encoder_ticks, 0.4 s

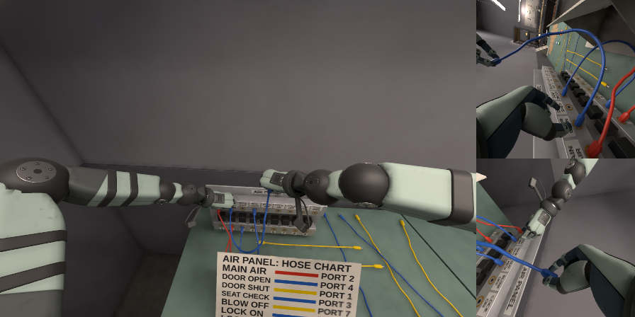R joints 139 37 60 122 35 9 -79, 506 -52 1232, 55 -8 -83, 35 92 15, 3, tips 12 28 105, 14 49 105, 6 38 52, -8 36 47. L joints 128 33 29 110 -6 -4 -107, 535 89 1084, 47 -9 -88, -7 99 -14, 17, tips 13 -19 105, 13 -60 105, 5 -37 62, -8 -34 55. Torso joints 848. Base. Camera 143 9 1598, 81 9 -58, 11 -99 0
3635,2463,2736,3437,2442,2151,1154,3,12,28,105,14,49,105,6,38,52,-8,36,47,3501,2427,2376,3298,1975,2003,831,17,13,-19,105,13,-60,105,5,-37,62,-8,-34,55,848,0,0,2048

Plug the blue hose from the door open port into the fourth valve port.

3549,2518,2702,3430,2379,2151,1063,0,14,39,101,15,39,101,6,38,52,-8,36,47,3581,2452,2366,3335,2018,1998,883,17,14,-18,105,13,-60,105,5,-37,62,-8,-34,55,847,0,0,2048
